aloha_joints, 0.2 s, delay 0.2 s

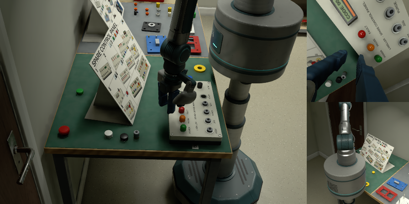R joints -41 58 111 1 11 9, 393 313 98, 0 0 -100, -51 86 0, 30. Torso joints 463. Base. Camera 584 1236 911, -11 -76 -64, -99 10 4
[-0.712, 1.014, 1.935, 0.011, 0.193, 0.161, 0.34, 0.463, 0.000, 0.000, 0.000]

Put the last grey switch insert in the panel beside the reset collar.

[-0.663, 1.147, 1.587, 0.004, 0.405, 0.229, 0.34, 0.463, 0.000, 0.000, 0.000]
